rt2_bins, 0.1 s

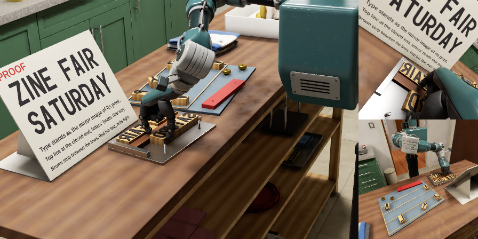R 409 125 38, 0 0 -100, 100 -10 0, 31, tips 15 15 125, 15 77 125, 6 43 74, -10 40 66, -21 39 60. Base. Camera -291 1236 664, 45 -79 -41, -88 -48 -5

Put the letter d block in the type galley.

0 128 128 128 128 128 128 176 128 128 128 128 128 128 128 128 128 128 128 128 128 128 128 128 128 128
